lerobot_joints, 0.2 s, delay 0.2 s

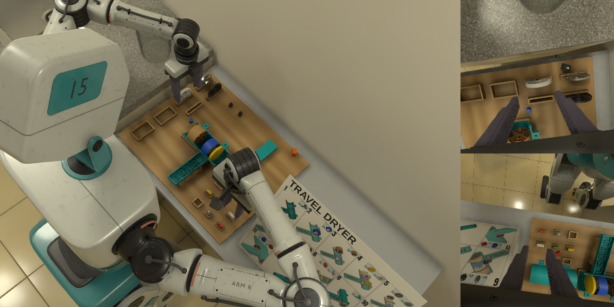R joints 108 63 -91 136 -73 94 -106, 304 -224 157, 0 0 -100, 1 100 0, 34. L joints 100 36 -101 94 98 -85 -34, 488 166 95, 0 0 -100, 100 -2 0, 72. Torso joints 363. Base. Camera -56 -466 1279, 37 29 -89, 72 -69 7
{"right_j1.pos": 108.2, "right_j2.pos": 62.6, "right_j3.pos": -91.1, "right_j4.pos": 136.1, "right_j5.pos": -73.5, "right_j6.pos": 94.1, "right_j7.pos": -105.5, "right_grip.pos": 27, "left_j1.pos": 99.9, "left_j2.pos": 35.8, "left_j3.pos": -100.6, "left_j4.pos": 94.1, "left_j5.pos": 97.8, "left_j6.pos": -84.8, "left_j7.pos": -33.8, "left_grip.pos": 56, "t1.pos": 362.5, "forward.pos": 0.0, "left.pos": 0.0, "turn_left.pos": 0.0}

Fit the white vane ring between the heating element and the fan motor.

{"right_j1.pos": 108.3, "right_j2.pos": 62.5, "right_j3.pos": -91.1, "right_j4.pos": 136.1, "right_j5.pos": -73.4, "right_j6.pos": 94.1, "right_j7.pos": -105.5, "right_grip.pos": 27, "left_j1.pos": 99.8, "left_j2.pos": 38.0, "left_j3.pos": -101.1, "left_j4.pos": 93.1, "left_j5.pos": 97.6, "left_j6.pos": -84.6, "left_j7.pos": -36.5, "left_grip.pos": 56, "t1.pos": 362.4, "forward.pos": 0.0, "left.pos": 0.0, "turn_left.pos": 0.0}
